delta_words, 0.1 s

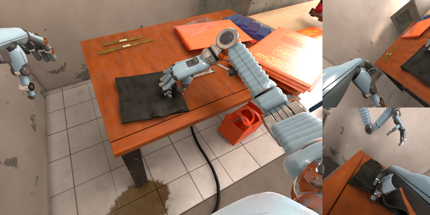R 59 458 433, -2 100 0, -98 -2 -21, 30, tips 17 69 128, 25 117 127, 7 113 127, -11 109 122, -28 111 106. L -292 254 307, 0 100 0, 13 0 -99, 108, tips 16 -23 126, 25 -155 127, 7 -155 127, -11 -156 122, -28 -156 103. Camera 477, 0 79 62, 100 0 0

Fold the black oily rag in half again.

R right 3 down 8 tipright 1 close 4t500505498i500500501m500501501r500495500l500495500 L away 1 tipaway 0
